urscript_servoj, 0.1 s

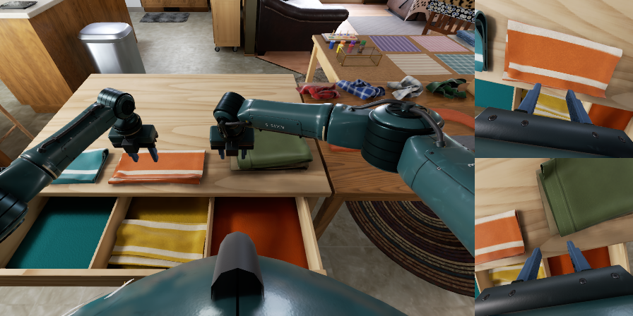R joints 77 4 -97 64 -114 70 65, 567 13 928, 28 0 -96, 0 -100 0, 50. L joints 52 32 -49 68 52 -88 23, 573 280 908, 10 1 -100, 0 -100 -1, 50. Torso joints 495. Base. Head 0 48. Camera 108 -1 1421, 67 0 -74, 0 -100 0
servoj([1.3362, 0.0771, -1.6844, 1.1160, -1.9878, 1.2271, 1.1411]) # right
rq_move(139) # right
servoj([0.9015, 0.5621, -0.8556, 1.1853, 0.8997, -1.5308, 0.4061]) # left
rq_move(140) # left
set_torso([0.495])
set_base([0.000, 0.000, 0.0000])
set_head([0.0006, 0.8371])

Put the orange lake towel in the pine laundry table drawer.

servoj([1.3359, 0.0746, -1.6845, 1.1116, -1.9870, 1.2275, 1.1393]) # right
servoj([0.9019, 0.5612, -0.8554, 1.1816, 0.9004, -1.5295, 0.4036]) # left
set_base([0.008, 0.027, -0.0008])
set_head([0.0019, 0.8365])
